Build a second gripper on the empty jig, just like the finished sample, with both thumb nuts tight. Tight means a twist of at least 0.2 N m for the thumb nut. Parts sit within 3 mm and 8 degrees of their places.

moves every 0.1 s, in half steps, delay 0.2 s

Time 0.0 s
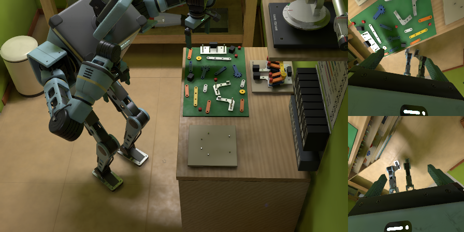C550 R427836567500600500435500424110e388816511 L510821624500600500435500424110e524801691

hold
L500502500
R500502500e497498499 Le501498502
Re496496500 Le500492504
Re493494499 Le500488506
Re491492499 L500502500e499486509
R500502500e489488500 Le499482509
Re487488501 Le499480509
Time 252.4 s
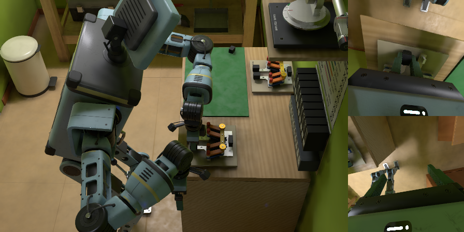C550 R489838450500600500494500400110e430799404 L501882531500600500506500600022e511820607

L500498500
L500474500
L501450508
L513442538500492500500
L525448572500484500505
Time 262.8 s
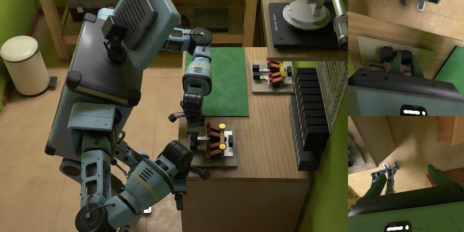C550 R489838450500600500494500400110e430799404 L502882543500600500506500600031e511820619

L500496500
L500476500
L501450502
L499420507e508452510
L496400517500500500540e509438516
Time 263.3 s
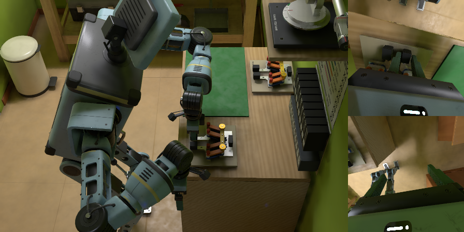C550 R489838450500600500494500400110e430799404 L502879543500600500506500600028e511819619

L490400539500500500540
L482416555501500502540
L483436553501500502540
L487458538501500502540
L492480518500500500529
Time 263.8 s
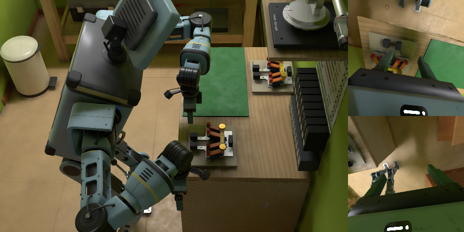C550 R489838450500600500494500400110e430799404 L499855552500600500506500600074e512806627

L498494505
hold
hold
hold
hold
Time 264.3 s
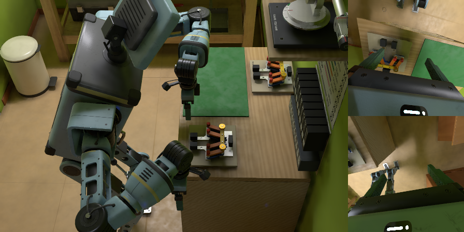C550 R489838450500600500494500400110e429799404 L498851556500600500506500600110e512803632

hold
hold
hold
hold
hold
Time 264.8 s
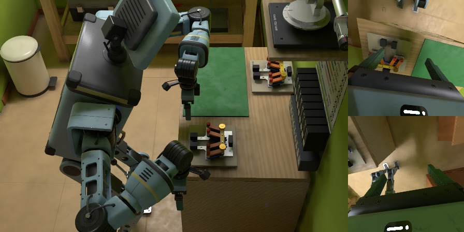C550 R489838450500600500494500400110e430799404 L498851556500600500506500600110e512803632

hold
hold
hold
hold
hold
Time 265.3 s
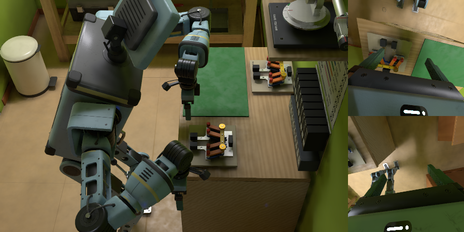C550 R489838450500600500494500400110e430799404 L498851556500600500506500600110e512803632

done
